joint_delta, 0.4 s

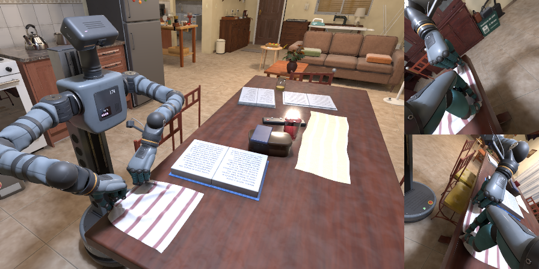R joints 85 68 -81 78 125 -86 -78, 428 -295 32, 0 2 -100, 4 100 2, 0, tips 15 31 123, 19 45 124, 6 45 62, -10 43 56, -22 42 51. L joints 83 2 -81 76 89 -59 -13, 420 -172 16, 0 -1 -100, -10 100 -1, 8, tips 15 -23 124, 17 -48 125, 7 -44 74, -10 -40 66, -21 -39 59. Torso joints 557. Camera 906 -600 568, -42 75 -50, 87 50 1

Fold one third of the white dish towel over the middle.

R526518463523514512500500t501512496i501488494m500500500r500500500l500500500 L508507503524498496521492t501480496i502515493m500500495r500500495l501499496
